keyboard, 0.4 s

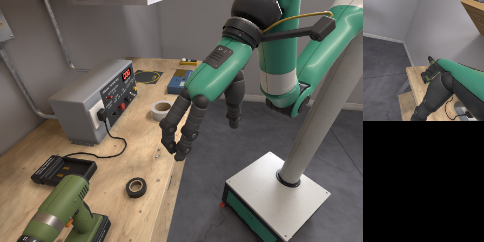R 49 240 272, 0 100 0, -83 0 -56, 119, tips 21 -13 152, 30 130 154, 6 130 155. Camera 1428, -1 60 80, 100 1 0

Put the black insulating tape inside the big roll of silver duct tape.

> x17 index -6 0 0 middle 1 -54 -18
